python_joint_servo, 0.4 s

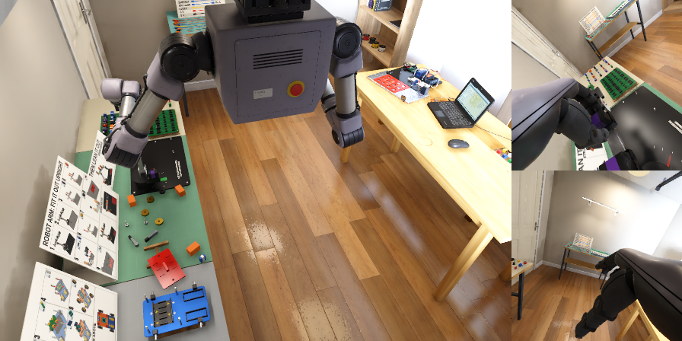R joints -8 14 136 10 -64 29, 473 -277 1246, 43 27 -86, 90 -22 38, 96, tips 15 -12 123, 26 105 124, 5 106 125, -16 106 122, -40 102 103. L joints -3 37 106 33 -62 8, 476 438 1100, 1 0 -100, -100 5 -1, 34, tips 15 -23 124, 23 -72 125, 5 -72 125, -11 -40 64, -27 -38 57. Torso joints 795. Base. Camera -835 262 1947, 70 -19 -69, -27 -96 0
right.servo_j([-0.139, 0.247, 2.372, 0.177, -1.118, 0.505])
right.gripper.move(0.096)
right.move_thumb(0.015, -0.012, 0.123)
right.move_index(0.026, 0.105, 0.124)
right.move_middle(0.005, 0.106, 0.125)
right.move_ring(-0.016, 0.106, 0.122)
right.move_little(-0.040, 0.102, 0.103)
left.servo_j([-0.058, 0.647, 1.853, 0.569, -1.090, 0.137])
left.gripper.move(0.034)
left.move_thumb(0.015, -0.023, 0.124)
left.move_index(0.023, -0.072, 0.125)
left.move_middle(0.005, -0.072, 0.125)
left.move_ring(-0.011, -0.040, 0.064)
left.move_little(-0.027, -0.038, 0.057)
torso.move(0.795)
base.move(0.000, 0.000, 0.000)

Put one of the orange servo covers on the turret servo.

right.servo_j([-0.140, 0.249, 2.372, 0.177, -1.117, 0.506])
left.servo_j([-0.087, 0.700, 1.957, 0.586, -1.133, 0.204])
left.gripper.move(0.043)
left.move_thumb(0.015, -0.016, 0.124)
left.move_index(0.023, -0.077, 0.125)
left.move_middle(0.005, -0.077, 0.125)
left.move_ring(-0.011, -0.040, 0.066)
left.move_little(-0.027, -0.037, 0.060)
